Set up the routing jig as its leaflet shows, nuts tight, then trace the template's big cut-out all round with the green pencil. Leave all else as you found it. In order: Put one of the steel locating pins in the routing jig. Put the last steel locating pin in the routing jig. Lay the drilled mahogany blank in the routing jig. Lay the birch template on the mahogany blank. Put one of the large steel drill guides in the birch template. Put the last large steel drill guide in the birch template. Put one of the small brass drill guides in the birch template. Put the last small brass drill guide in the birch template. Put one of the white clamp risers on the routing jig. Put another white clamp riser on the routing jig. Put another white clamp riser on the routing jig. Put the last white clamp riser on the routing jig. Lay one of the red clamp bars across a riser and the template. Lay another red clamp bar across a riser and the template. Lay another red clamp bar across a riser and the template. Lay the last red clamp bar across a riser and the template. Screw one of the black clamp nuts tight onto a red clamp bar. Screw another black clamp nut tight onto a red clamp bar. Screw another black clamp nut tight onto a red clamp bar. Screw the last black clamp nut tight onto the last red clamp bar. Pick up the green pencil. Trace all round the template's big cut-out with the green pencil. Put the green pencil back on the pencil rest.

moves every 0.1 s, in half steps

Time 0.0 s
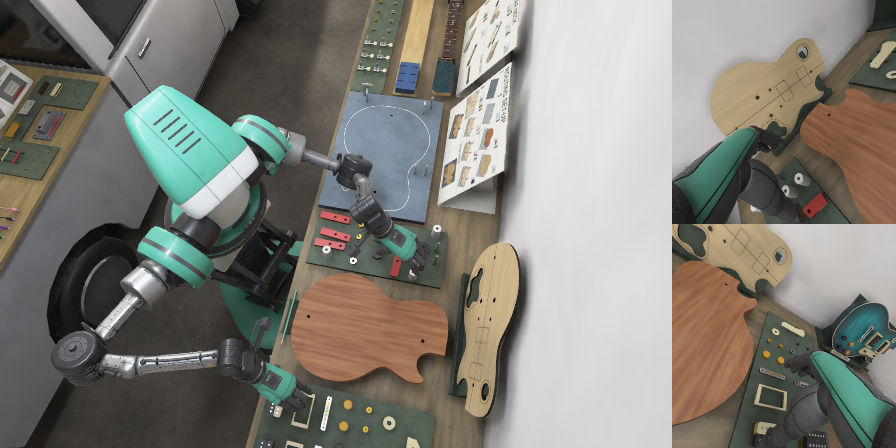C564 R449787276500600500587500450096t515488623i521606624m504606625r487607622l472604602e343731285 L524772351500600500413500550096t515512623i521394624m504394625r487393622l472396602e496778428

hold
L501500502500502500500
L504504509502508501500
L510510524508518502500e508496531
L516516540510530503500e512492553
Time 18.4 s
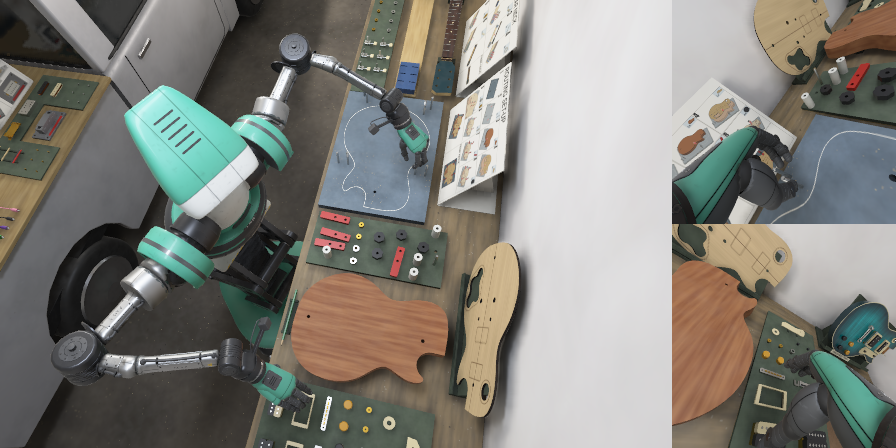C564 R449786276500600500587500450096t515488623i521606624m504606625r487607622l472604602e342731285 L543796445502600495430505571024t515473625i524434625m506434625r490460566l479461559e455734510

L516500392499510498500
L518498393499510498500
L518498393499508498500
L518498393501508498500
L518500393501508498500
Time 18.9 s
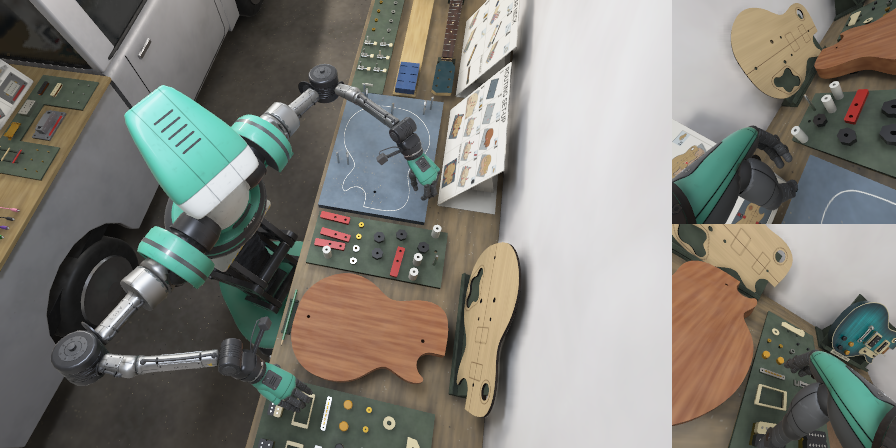C564 R449786276500600500587500450096t515488623i521606624m504606625r487607622l472604602e342731285 L548796415503600495436506577024t515473625i524434625m506434625r490460566l479461559e474758501

L518500393499508498500
L517500390499510498500
L517498390501510498500
L514498392501510496500
L515498390499510496500
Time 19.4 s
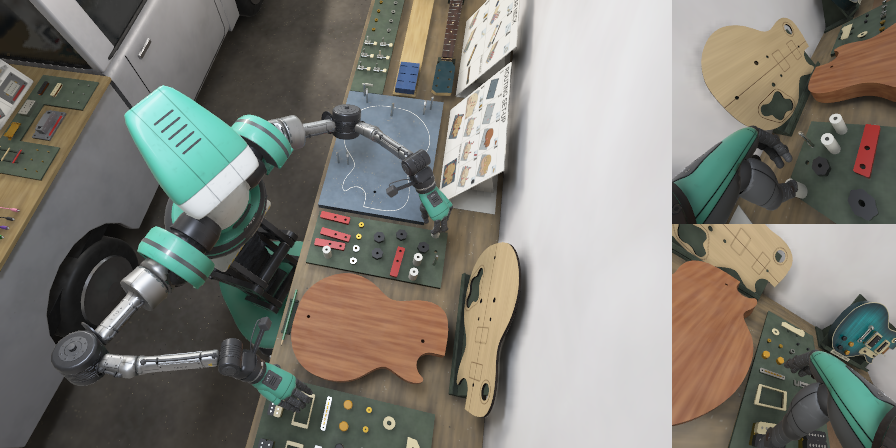C564 R449787276500600500587500450096t515488623i521606624m504606625r487607622l472604602e342731285 L553796389503600494443506582024t515473625i524434625m506434625r490460566l479461559e491776476

L517500390499508498500
L514508406499508498500
L508522436
L506524466499502498500
hold
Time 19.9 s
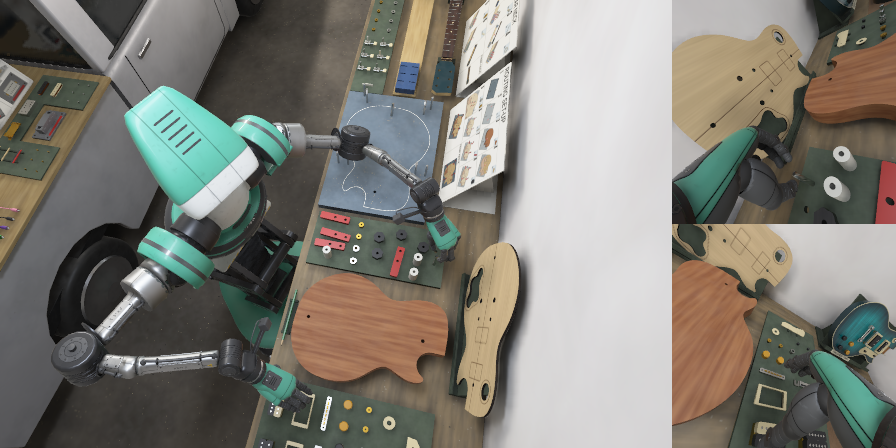C564 R449787276500600500587500450096t515488623i521606624m504606625r487607622l472604602e342731285 L556799367504600494447507585024t515473625i524434625m506434625r490460566l479461559e496779457

L500502500
hold
hold
L498516501e498500508
L498532501
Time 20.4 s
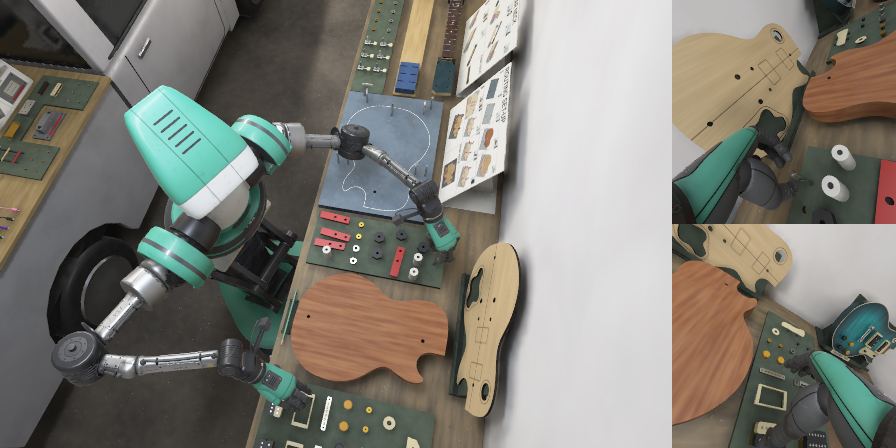C564 R449787276500600500587500450096t515488623i521606624m504606625r487607622l472604602e342731285 L556802367504600493448508585024t515473625i524434625m506434625r490460566l479461559e496779457

L498536501
L499534502
L499530502
L499528502
L499530502
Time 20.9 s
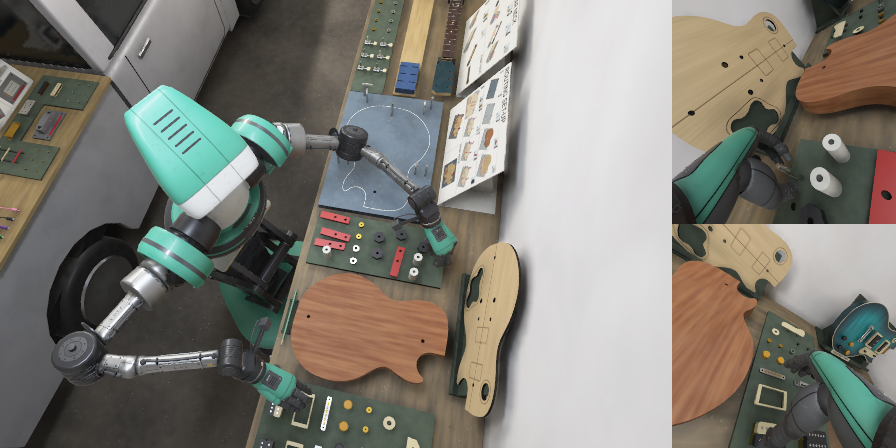C564 R449787276500600500587500450096t515488623i521606624m504606625r487607622l472604602e342730285 L556811368504600493448508585024t515473625i524434625m506434625r490460566l479461559e494782459

L499530502
L500530500
L498528499
L498516499
L498506499
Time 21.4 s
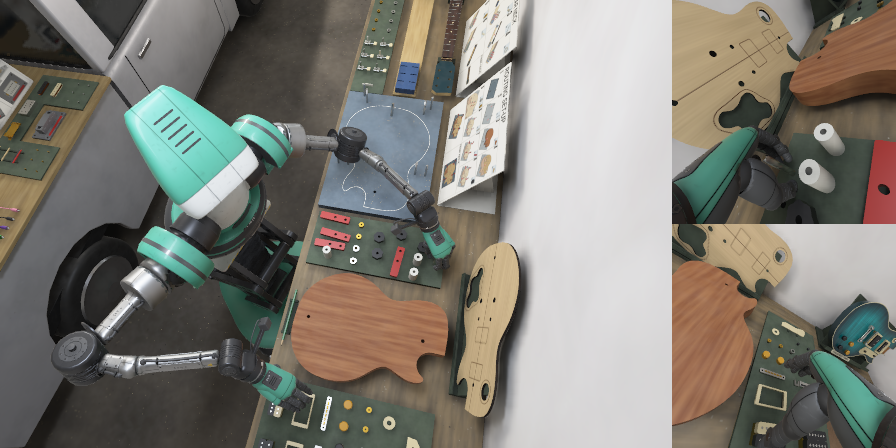C564 R449787276500600500587500450096t515488623i521606624m504606625r487607622l472604602e342730285 L556817368504600493448508585024t515473625i524434625m506434625r490460566l479461559e493784459

hold
hold
L500496500t500497500i500503500m500502501
Lt500494500i500505500m500504501
L500496500
Lt500495500i500505500m500506500
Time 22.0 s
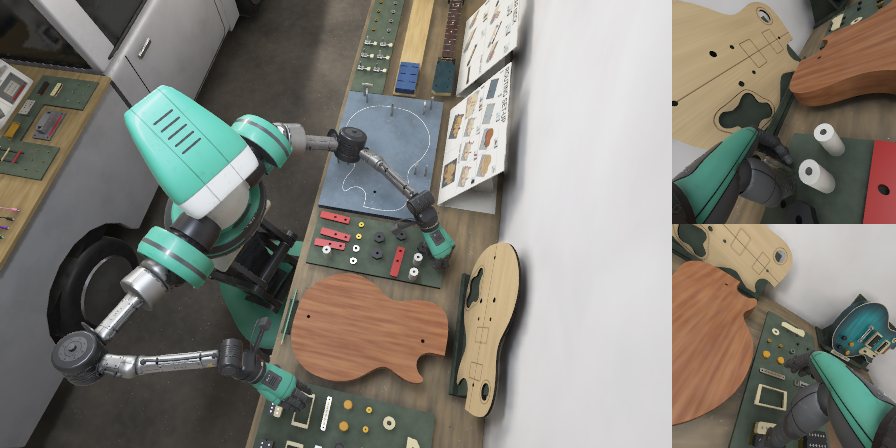C564 R449787276500600500587500450096t515488623i521606624m504606625r487607622l472604602e342730285 L556817368504600493448508585016t515468625i524438625m506437626r490460566l479461559e493784459

Lt500495500i500505500m500506500
Lt500495500i500505500m500506500
Lt500495500i500505500m500506500
Lt500495500i500505500m500506499
Li500505500m500501499
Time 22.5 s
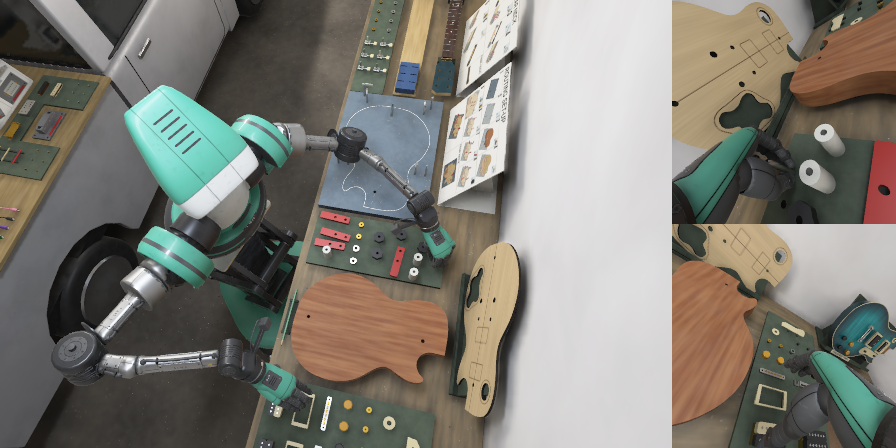C564 R449787276500600500587500450096t515488623i521606624m504606625r487607622l472604602e342730285 L556817368504600493448508585003t515462625i524445626m506445626r490460566l479461559e493784459

Lt500498499i499502500m500503499
Lt500494498i499502499m500504498r500500499l500499499
Lt500495498i499501499r500500497l500499498
Lt500494498i499502499m500505498l501500497
Lr500500497l500500498
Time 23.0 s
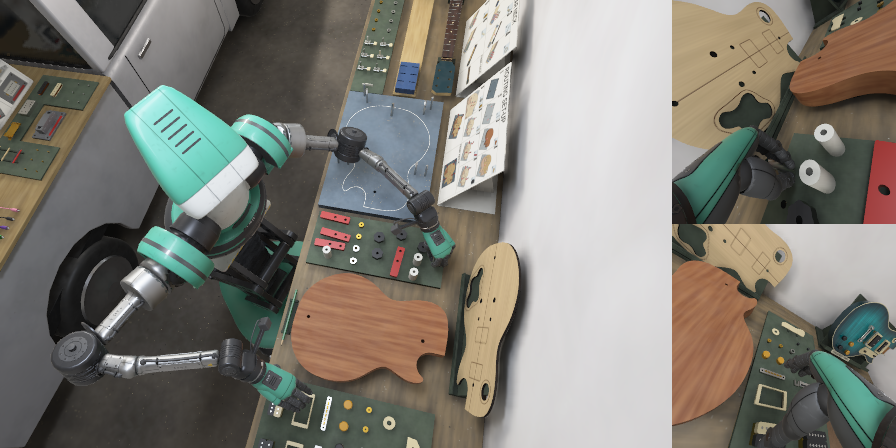C564 R449787276500600500587500450096t515488623i521606624m504606625r487607622l472604602e342730285 L556817368504600493448508585001t516461625i524445626m506445626r490460564l479461557e493784459

Li499503499r500499498l500499498
Le508478509
Le514460517
Lr500499498l500500499e514456517
Le513456514
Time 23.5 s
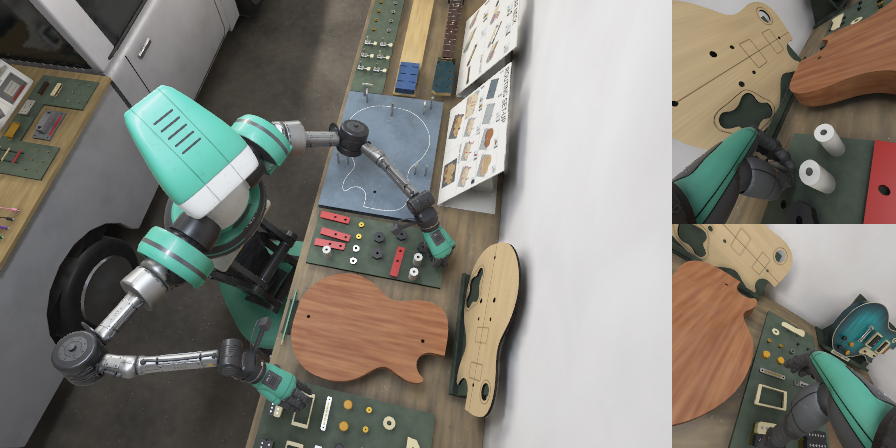C564 R449787276500600500587500450096t515488623i521606624m504606625r487607622l472604602e343730285 L556817368504600494448508585001t516461624i524446626m506445626r490459561l478460555e495778461

Le512456510
Le510458507
Le511456505
Le509460505
Le508462502
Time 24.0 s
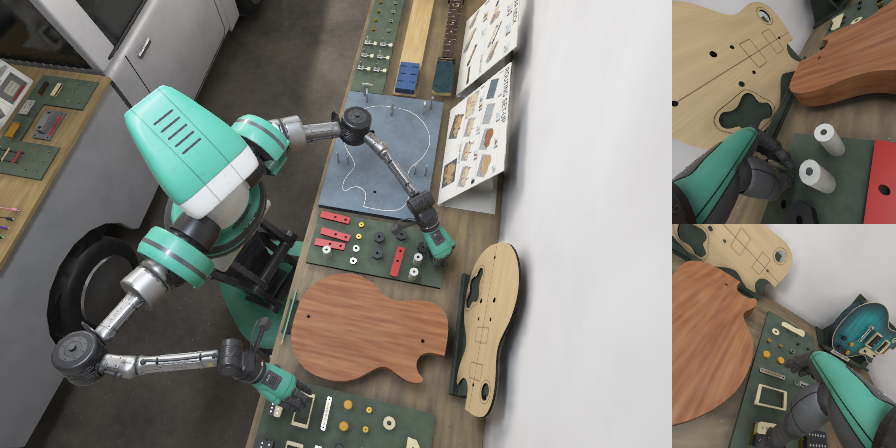C564 R449787276500600500587500450096t515488623i521606624m504606625r487607622l472604602e342731285 L556817368504600493447508585001t515461624i524446626m506445626r490458560l478460555e498766464

Le504470501
hold
hold
hold
L500496500
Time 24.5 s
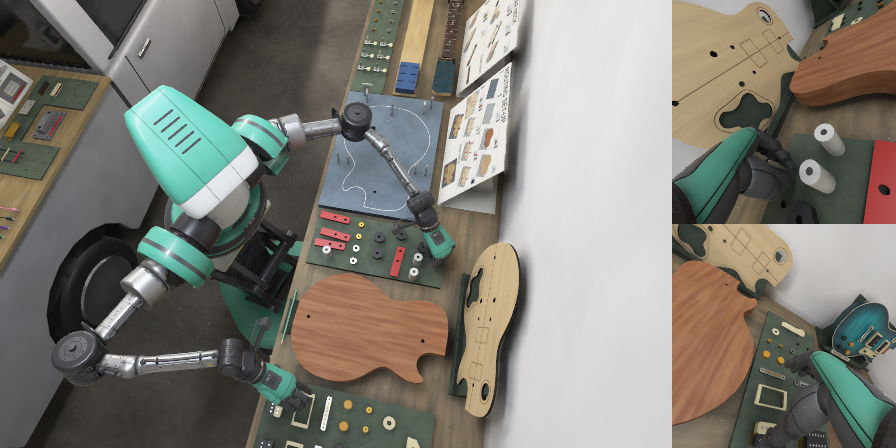C564 R449787276500600500587500450096t515488623i521606624m504606625r487607622l472604602e343730285 L556817368504600493447508585001t516461624i524446626m506445626r490458560l478460555e499762464

L498486499
L498472499
L500454500
L502438501
L501418502
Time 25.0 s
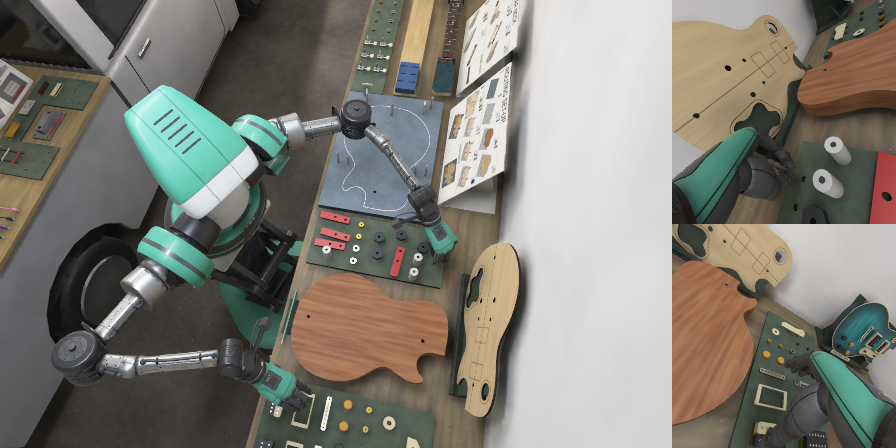C564 R449787276500600500587500450096t515488623i521606624m504606625r487607622l472604602e342730285 L556805368504600493447508585001t515462624i524446626m506446626r490458560l478460555e499760464

L496404507500502500500e500462506
L482408528502506501500
L465424550502510501500
L451454569500514500500
L443480581499516502500t499494498m500505498
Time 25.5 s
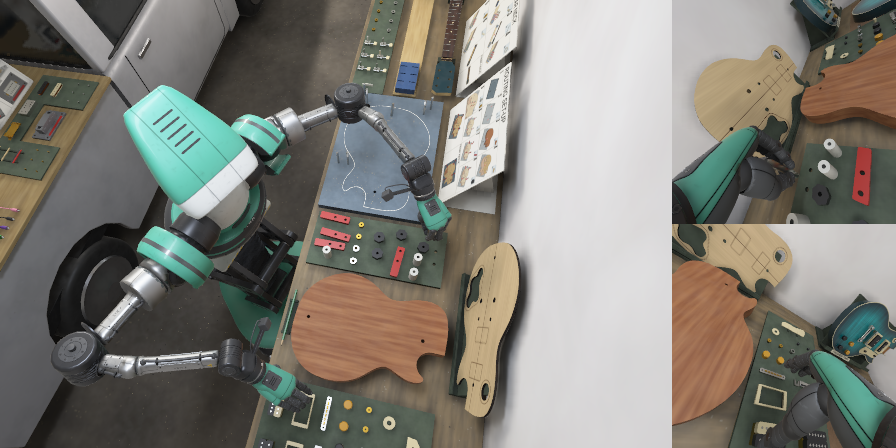C564 R449787276500600500587500450096t515488623i521606624m504606625r487607622l472604602e342730285 L549787377505600493453508588001t516462624i524446626m506446626r490458560l478460555e495753475

L441496589499516502500t499493498r500500499l501500499
L439500591501518502500
L439500591501518502500
L441502591499518502500r499499499l500499499
L441502591499518502500
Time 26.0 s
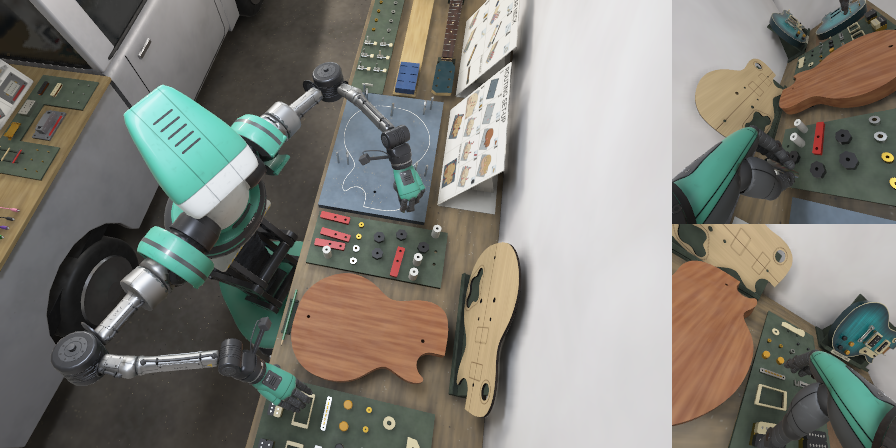C564 R449787276500600500587500450096t515488623i521606624m504606625r487607622l472604602e342730285 L531786404503600492470508595001t515461625i524446626m507446626r490458559l479459553e479753497

L441500589501518502500
L443500590501518502500
L444502588501516502500e420498548
L447508583506516502500
L452518574510514503500
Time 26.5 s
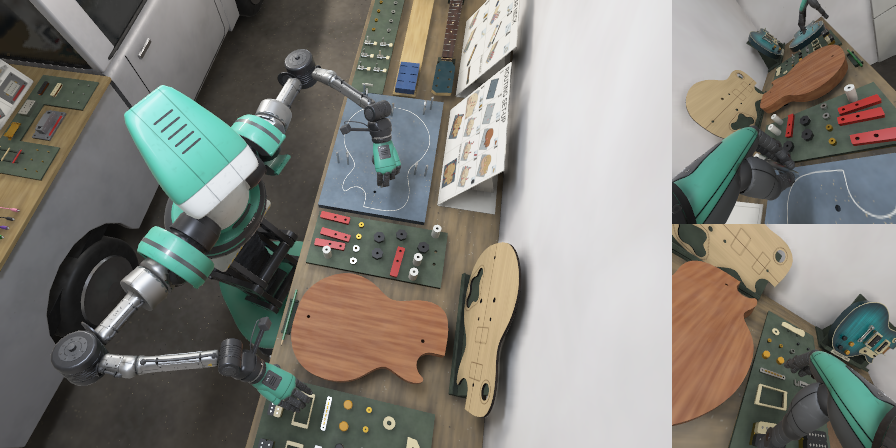C564 R449787276500600500587500450096t515488623i521606624m504606625r487607622l472604602e342731285 L516787427503600494484506599001t515461625i524446626m507446626r490458559l478459553e457751511

L466534553515510504500
L481548530521508506500
L492556512526504505500
L498560501528500504500
L499560496528500504500
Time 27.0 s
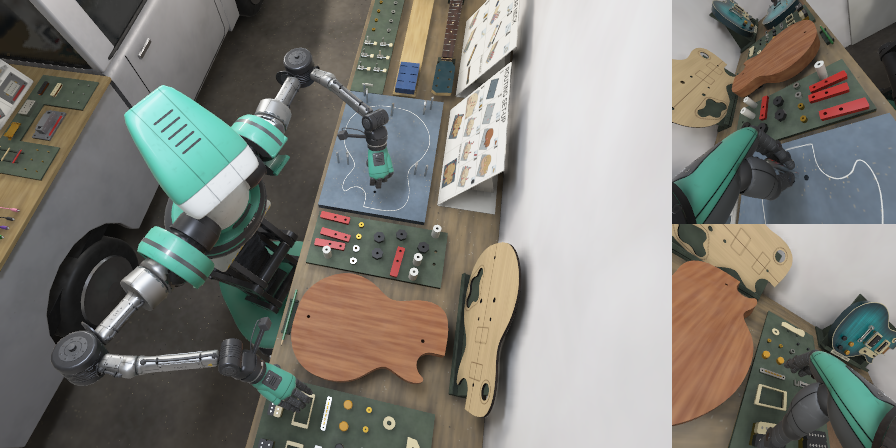C564 R449787276500600500587500450096t515488623i521606624m504606625r487607622l472604602e342731285 L512801433498599516489484598001t515461625i524446626m507446626r490458559l478459553e455750512

L498556493524500503500
L499544496516500501500
L501530498508500500500
L500516500
Lt500495499
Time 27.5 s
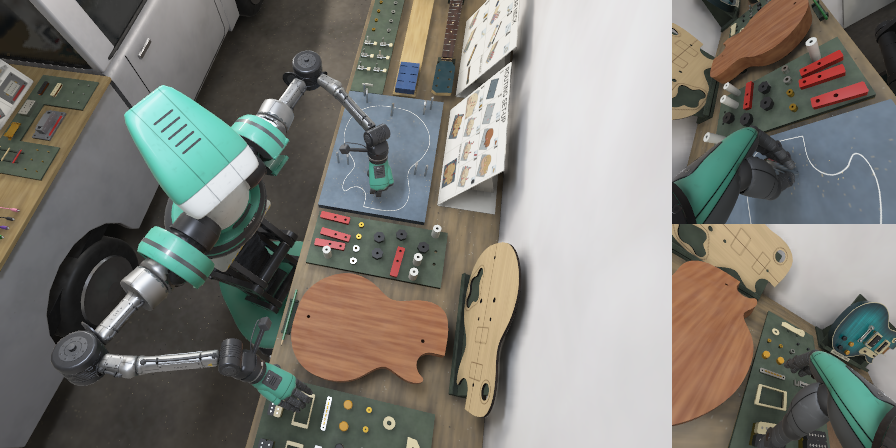C564 R449787276500600500587500450096t515488623i521606624m504606625r487607622l472604602e342730285 L512810433497596526489474596001t515461625i524446626m507446626r490458559l478459553e462751509

Lr500501501l501501501
Li500502499
L502500499502500501500
L504504499506500500500
L507508498510500501500
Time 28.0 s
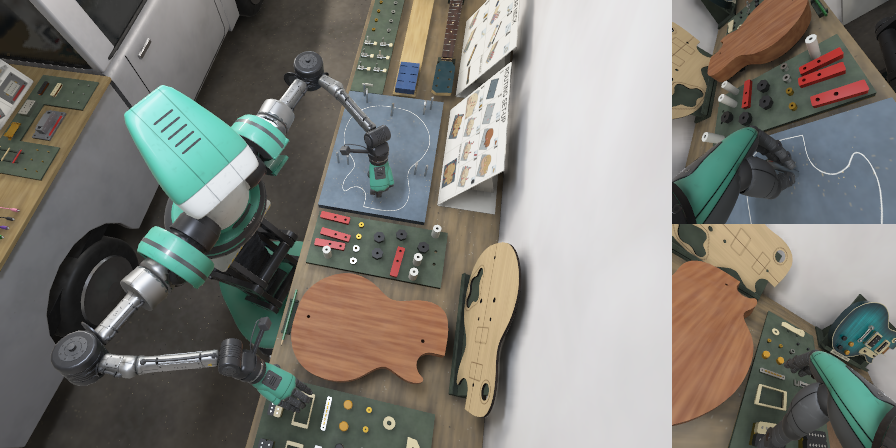C564 R449786276500600500587500450096t515488623i521606624m504606625r487607622l472604602e342730285 L512811433497596529489471595001t516462625i524446625m507446626r490459560l479460554e463751509

L506510500
L504508499
L502504499
L501502496
L500504492
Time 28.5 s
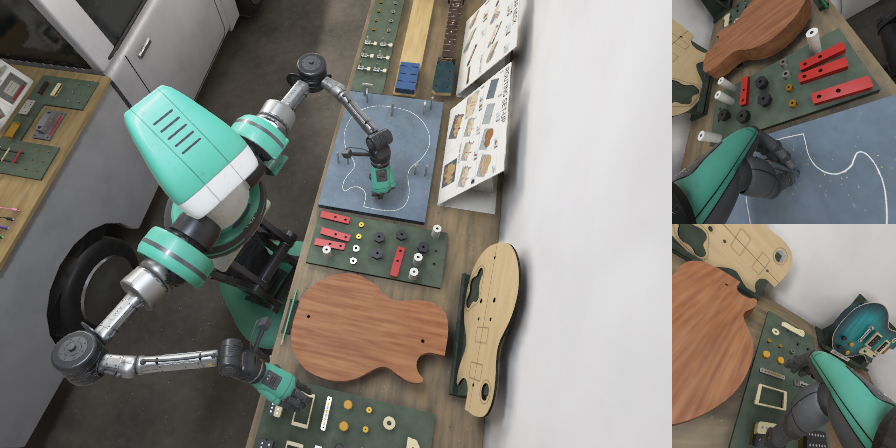C564 R449786276500600500587500450096t515488623i521606624m504606625r487607622l472604602e342730285 L513812432496595531489469594001t516462625i524446625m507446626r490459560l479460554e465752507

hold
L501500502486502498500
L499498512470502497500
L497498518464500496500
L496498520464498496500
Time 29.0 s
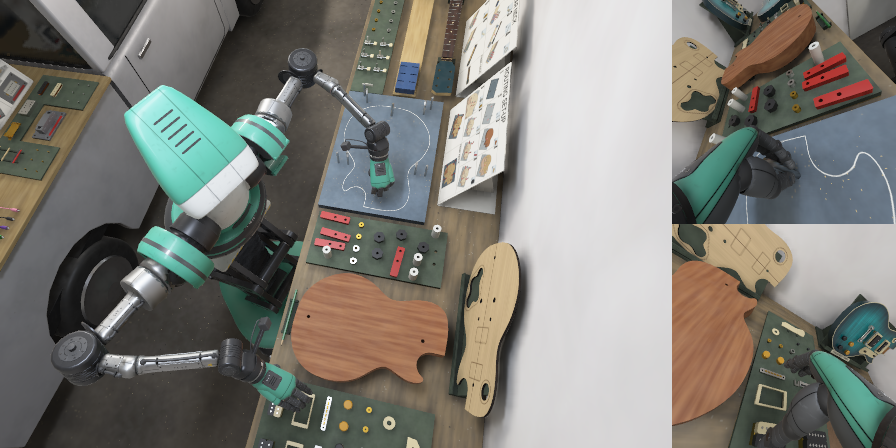C564 R449786276500600500587500450096t515488623i521606624m504606625r487607622l472604602e343731285 L513813434499599510489489599001t516462625i524446625m507446626r490459560l479460554e458750511

L498500516470500497500e456502516
L501502513480500498500
L500502506490500499500
hold
hold
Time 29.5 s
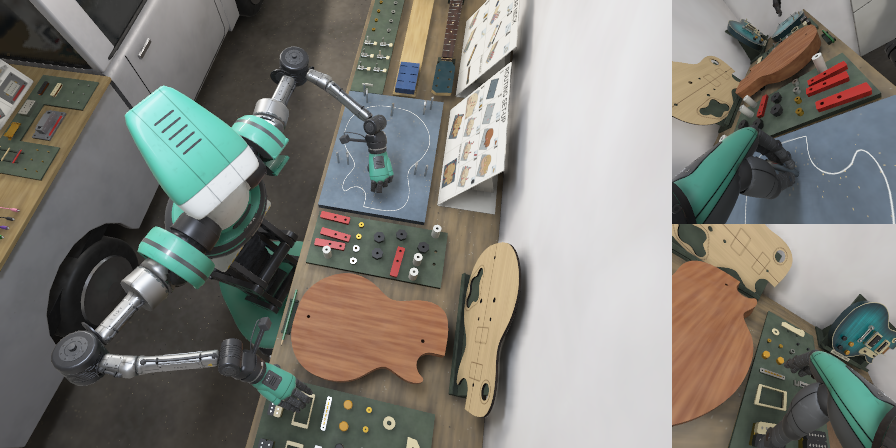C564 R449786276500600500587500450096t515488623i521606624m504606625r487607622l472604602e342731285 L513813435500600497489503599001t515462625i524446625m507446626r490459560l479460554e450750514

hold
L500502500
L500506500
L498510499
L498510499
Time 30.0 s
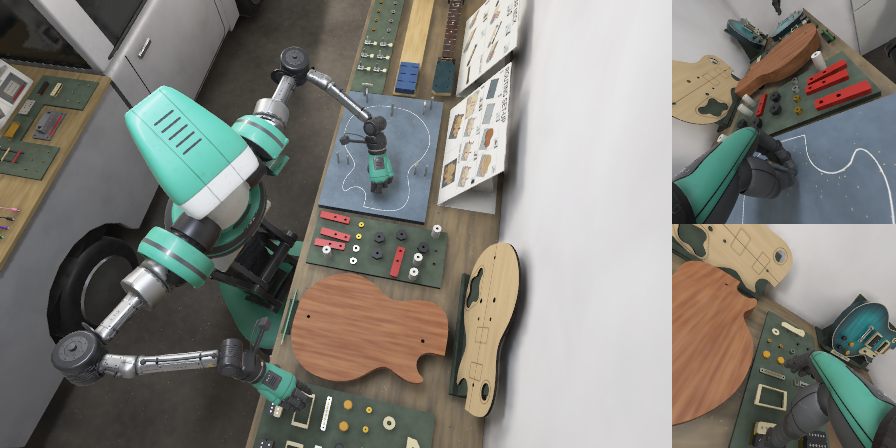C564 R449787276500600500587500450096t515488623i521606624m504606625r487607622l472604602e342731285 L513814435500600497489503599001t515462625i524446625m507446626r490459560l479460554e451750514

L500508500
L500508500
hold
hold
hold
L502500501t500497499i500501500m500502499
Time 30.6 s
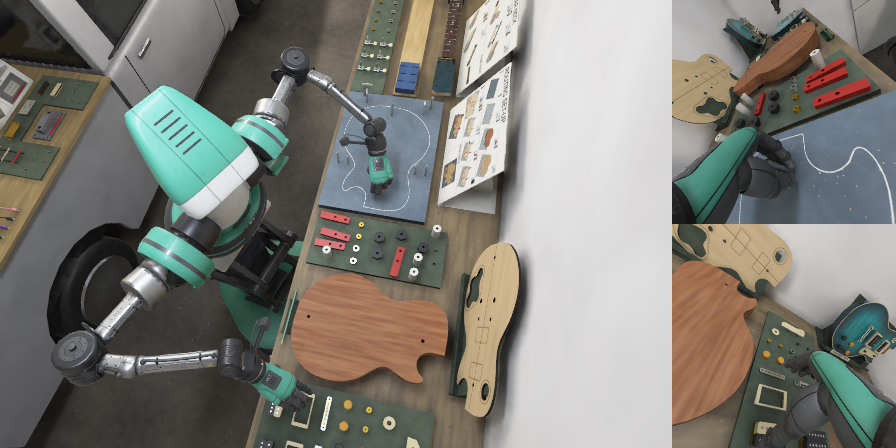C564 R449787276500600500587500450096t515488623i521606624m504606625r487607622l472604602e342731285 L513816435500600498489502599001t515462625i524446625m507446626r490459560l479460554e451750513

Lt500499500i500501500m500501500
L500500500t500501500i500499500m500499500
Lt500502500i500498500m500498500
Lt500502500i500497500m500497500
Lt500503500i500497500m500497500
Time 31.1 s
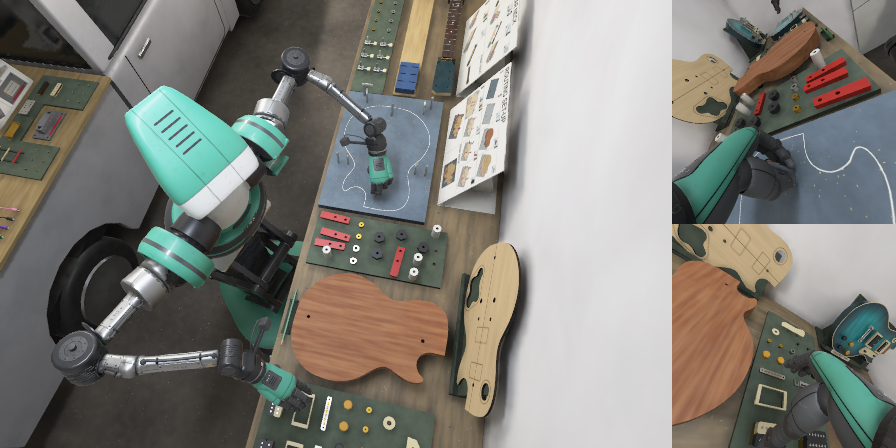C564 R449787276500600500587500450096t515488623i521606624m504606625r487607622l472604602e342731285 L513816435500600498489502599006t516464625i525443626m507444626r490459560l479460554e451750513

Lt500507499i500491499m500490499r500500502l500500502
Lt500509499i499490500m500490499r500502503
Li499493500r500502503
Lt499504500r500501503l500500502
hold
Lr500500502l500500502
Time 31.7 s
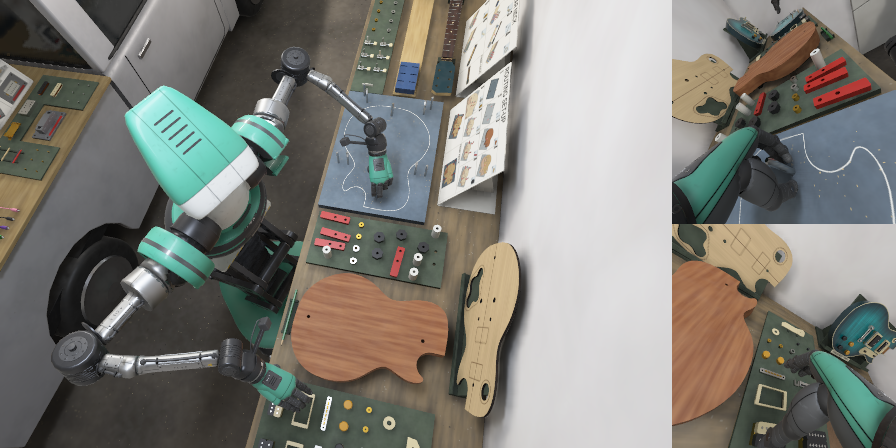C564 R449787276500600500587500450096t515488623i521606624m504606625r487607622l472604602e342731285 L513816435500600498489502599025t515473624i523434625m507433625r490460564l478460557e451750513

Lr500500502
Ll500500501
L500482500r500499501
L500448500l501501501
L499420498500498500500
L500406494500494500500
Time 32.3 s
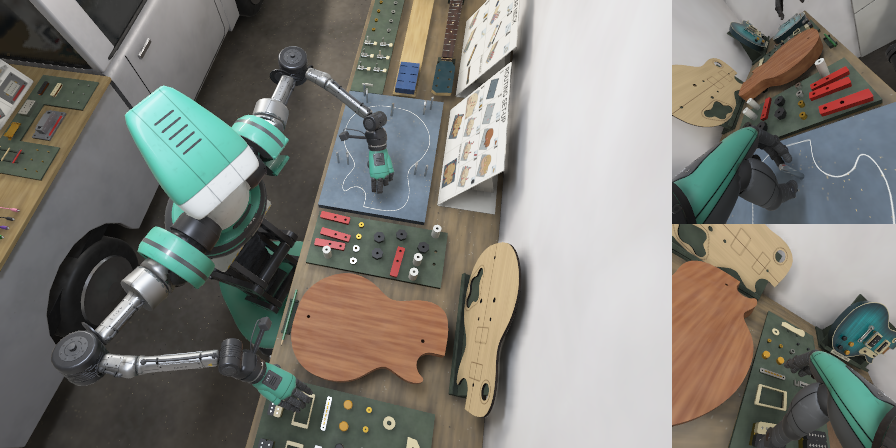C564 R449787276500600500587500450096t515488623i521606624m504606625r487607622l472604602e342731285 L513806435500600497488503599025t515473625i523434625m507433625r490460566l479461559e449750514

L509408477500486500500
L518422451499476502500
L524446432501470502500
L524474424502466501500
L523490421500462500500
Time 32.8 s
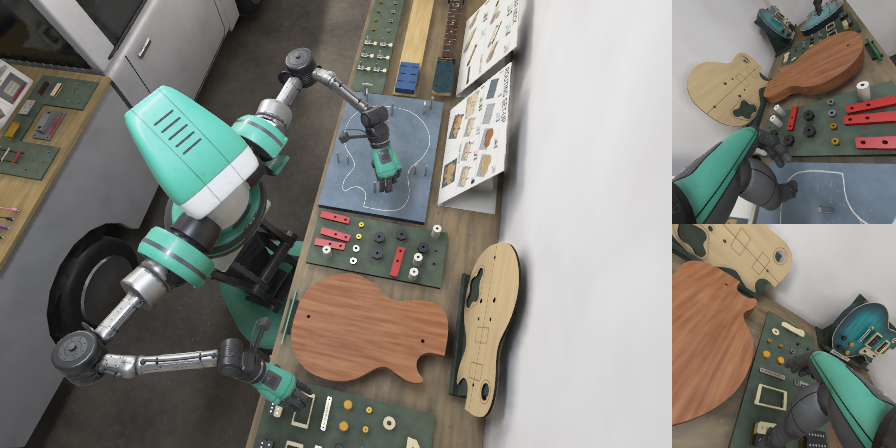C564 R449787276500600500587500450096t515488623i521606624m504606625r487607622l472604602e342731285 L518789422500600499466501594025t515473625i523434625m507433625r490460566l479461559e459750510

L522494423500462500500
L521496427500462500500
L522496425501462498500
L519496426502462501500
L517496428502462501500e568506438
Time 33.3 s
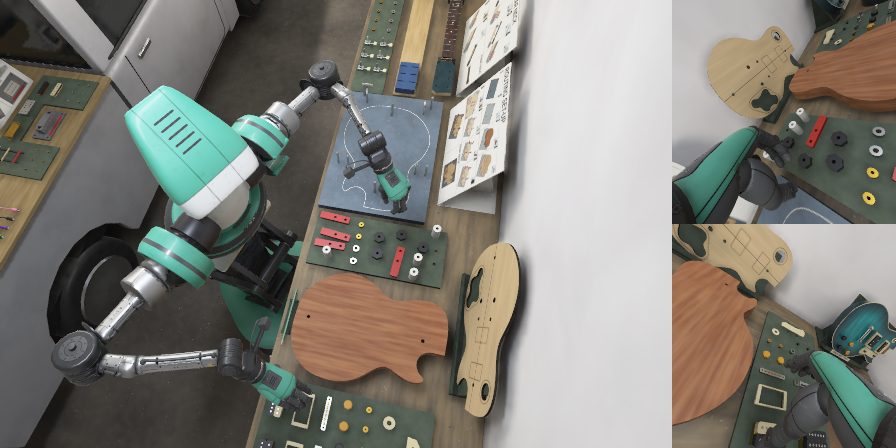C564 R449786276500600500587500450096t515488623i521606624m504606625r487607622l472604602e342731285 L523787401499600499435500576025t515473625i523434625m507433625r490460566l479461559e478754498

L512498431501464502500
L509496434501464502500
L506500437501462504500
L501500440501462504500
L498498443500464506500
